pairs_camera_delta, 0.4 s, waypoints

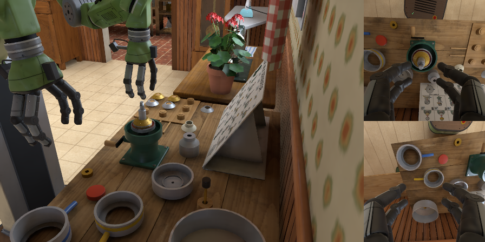R -256 15 595, 16 89 42, 37 -45 81, 72, tips 18 -44 147, 18 44 147, -18 44 147, -18 -44 147. L -119 -94 877, -2 87 49, 28 -47 84, 50, tips 19 33 146, 18 -33 147, -18 -33 146, -18 34 147. Base. Camera 574, 1 -88 -48

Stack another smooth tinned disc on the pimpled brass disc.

R: position x=+0 y=+0 z=+0 rotation rx=-0.1 ry=+0.0 rz=+0.0 grip=+1 thumb thumb_x=+0 thumb_y=+0 thumb_z=+0 index index_x=+0 index_y=+0 index_z=+0 middle middle_x=+0 middle_y=+0 middle_z=+0 ring ring_x=+0 ring_y=+0 ring_z=+0 | L: position x=+16 y=-28 z=+78 rotation rx=+0.0 ry=+0.0 rz=+0.1 grip=+1 thumb thumb_x=+0 thumb_y=+0 thumb_z=+0 index index_x=+0 index_y=-1 index_z=+0 middle middle_x=+0 middle_y=+0 middle_z=+0 ring ring_x=+0 ring_y=+1 ring_z=+0 | base forward=+0 left=+0 turn_left=+0.0
